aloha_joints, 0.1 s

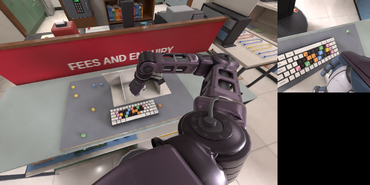R joints 62 70 -66 132 79 -81 -39, 370 -229 188, 22 -44 -87, -3 89 -46, 14, tips 13 21 104, 13 58 106, 6 37 62, -8 34 55, -18 33 50. Torso joints 663. Base. Head -34 54. Camera 111 -43 624, 49 -32 -81, -55 -83 0
[1.082, 1.225, -1.147, 2.307, 1.376, -1.412, -0.673, 0.17, 0.013, 0.021, 0.104, 0.013, 0.058, 0.106, 0.006, 0.037, 0.062, -0.008, 0.034, 0.055, -0.018, 0.033, 0.050, 0.663, 0.000, 0.000, 0.000, -0.586, 0.948]

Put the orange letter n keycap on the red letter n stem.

[1.090, 1.225, -1.138, 2.310, 1.389, -1.422, -0.671, 0.17, 0.013, 0.021, 0.105, 0.012, 0.058, 0.106, 0.006, 0.037, 0.062, -0.008, 0.034, 0.055, -0.017, 0.032, 0.050, 0.663, 0.000, 0.000, 0.000, -0.586, 0.948]
